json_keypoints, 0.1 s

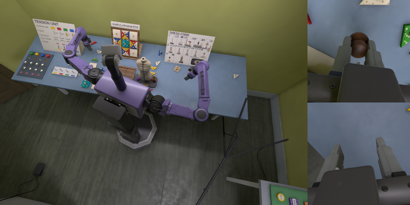R 440 -353 244, 8 33 -94, 97 -25 0, 57. L 424 683 68, 0 0 -100, -76 -66 0, 26. Base. Camera -265 -390 1331, 32 16 -93, 44 -90 -1
{"right": {"points": [429.6, -392.3, 356.4, 402.5, -343.4, 243.5, 476.9, -362.2, 243.6]}, "left": {"points": [423.7, 683.3, 187.8, 406.3, 668.2, 67.8, 441.2, 698.5, 67.8]}, "base": [0.0, 0.0, 0.000]}

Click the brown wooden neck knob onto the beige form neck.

{"left": {"points": [418.1, 644.2, 209.5, 404.8, 631.7, 89.5, 431.2, 656.8, 89.5]}}
